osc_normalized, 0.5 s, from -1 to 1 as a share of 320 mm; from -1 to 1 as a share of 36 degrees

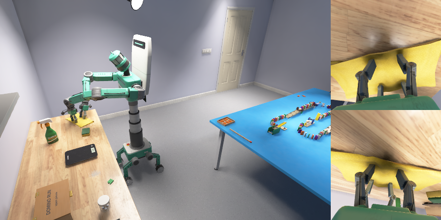R 543 -44 178, 37 19 -91, -44 90 1, 56. L 621 -7 176, 1 0 -100, 44 -90 1, 55. Base. Camera 549 1779 1103, -42 -78 -46, -88 47 0

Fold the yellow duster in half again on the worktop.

[-0.003, -0.007, 0.039, 0.000, 0.000, 0.000, 0.01, -0.002, -0.011, 0.038, 0.000, 0.000, 0.000, 0.02, 0.000, 0.000, 0.000]
